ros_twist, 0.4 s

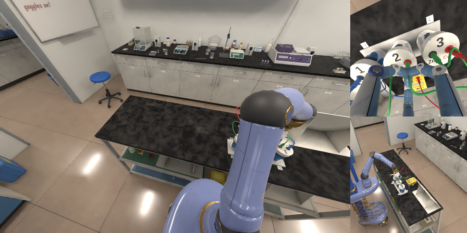R 476 -205 142, 13 2 -99, 75 65 11, 0, tips 0 -8 130, 7 2 130, -9 4 132. Base. Head 15 47. Camera 17 172 704, 66 18 -73, 26 -97 0

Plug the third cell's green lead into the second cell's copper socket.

twist: {linear: {x: 0.000, y: -0.001, z: -0.021}, angular: {x: 0.00, y: 0.00, z: 0.00}}
gripper: {position: 0.000}
thumb: {thumb_x: 0.000, thumb_y: 0.000, thumb_z: 0.000}
index: {index_x: 0.000, index_y: 0.000, index_z: 0.000}
middle: {middle_x: 0.000, middle_y: 0.000, middle_z: 0.000}
cmd_vel: {linear: {x: 0.000, y: 0.000}, angular: {z: 0.000}}
head: {pan: 0.00, tilt: 0.00}
